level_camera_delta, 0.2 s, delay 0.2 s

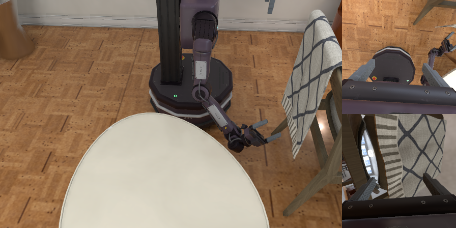R 444 1147 1007, 74 -67 -7, -66 -75 6, 110. L 444 732 1433, 0 100 0, -11 0 -99, 110. Camera 1489, -2 71 70, 100 3 0

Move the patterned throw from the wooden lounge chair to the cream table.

R518499499500500499500 L500501500
